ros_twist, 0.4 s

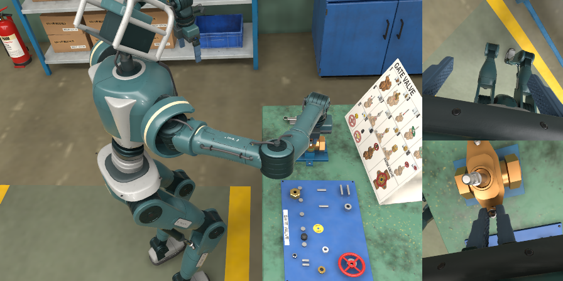R 489 -329 108, 11 15 -98, 80 -60 0, 12. L 314 161 287, 0 0 -100, 0 -100 0, 110. Base. Camera -250 -1054 1196, 31 62 -72, 84 -53 -9

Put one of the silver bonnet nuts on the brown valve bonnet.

right_twist: {linear: {x: 0.002, y: -0.002, z: -0.005}, angular: {x: 0.00, y: 0.00, z: 0.00}}
right_gripper: {position: 0.000}
left_twist: {linear: {x: 0.000, y: 0.000, z: 0.000}, angular: {x: 0.00, y: 0.00, z: 0.00}}
left_gripper: {position: 0.110}
cmd_vel: {linear: {x: 0.000, y: 0.000}, angular: {z: 0.000}}
